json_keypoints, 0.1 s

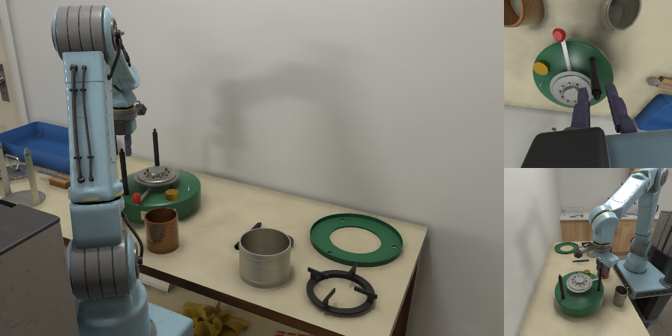R 419 246 192, 0 0 -100, -40 91 0, 24. Camera -472 -569 668, 81 41 -41, 46 -89 1
{"arm": {"points": [419.2, 246.0, 312.0, 427.9, 226.2, 192.0, 410.1, 266.5, 192.1]}}

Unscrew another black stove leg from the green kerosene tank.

{"arm": {"points": [419.0, 245.8, 295.0, 426.5, 229.3, 175.0, 411.5, 263.3, 175.1]}}
